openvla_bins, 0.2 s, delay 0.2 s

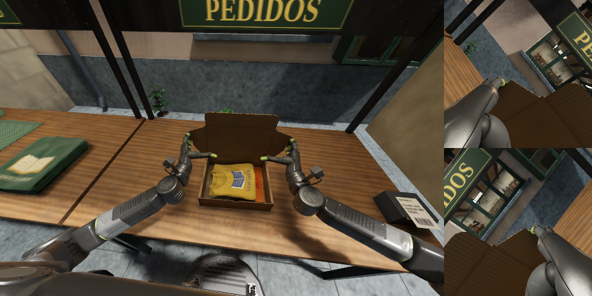R 197 -8 575, -68 -53 51, 73 -49 47, 96, tips 15 -36 106, 20 132 105, 4 130 108, -13 132 104, -31 125 84. L -65 -23 591, 80 -43 42, 60 57 -55, 96, tips 15 36 106, 21 -132 105, 4 -130 108, -13 -132 104, -31 -125 84. Base. Camera 1463, 0 -70 -72

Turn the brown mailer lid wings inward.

126 129 126 128 128 128 255 128 128 128 128 127 129 128 128 128 128 127 129 128 128 128 129 130 126 128 128 128 255 128 128 128 128 129 129 128 128 128 128 128 128 128 128 128 128 128 128
